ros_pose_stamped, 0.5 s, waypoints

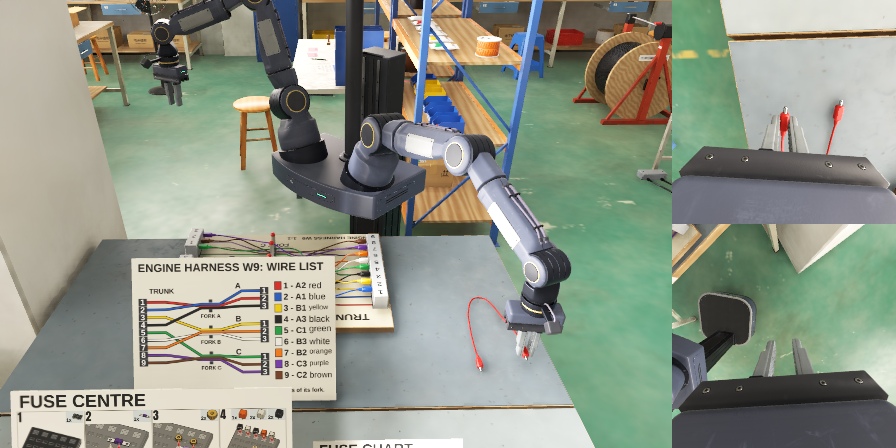R 304 -502 332, 0 0 -100, 26 -97 0, 23. L 268 784 51, 0 0 -100, 61 -79 0, 11. Base. Camera 1146 1046 878, -62 -59 -52, -69 72 0
right_pose: {position: {x: 0.3036, y: -0.5025, z: 0.3315}, orientation: {x: -0.991, y: -0.132, z: -0.002, w: 0.001}}
right_gripper: {position: 0.0235}
left_pose: {position: {x: 0.2682, y: 0.7839, z: 0.0509}, orientation: {x: 0.946, y: 0.325, z: 0.000, w: 0.000}}
left_gripper: {position: 0.0115}
base: {forward: 0.0000, left: 0.0000, turn_left: 0.000}

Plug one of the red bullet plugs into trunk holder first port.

right_pose: {position: {x: 0.3035, y: -0.5035, z: 0.3311}, orientation: {x: -0.991, y: -0.132, z: -0.002, w: 0.002}}
left_pose: {position: {x: 0.2903, y: 0.7088, z: 0.1292}, orientation: {x: 0.883, y: 0.470, z: 0.000, w: -0.002}}
left_gripper: {position: 0.0005}
base: {forward: 0.0008, left: -0.0004, turn_left: 0.000}
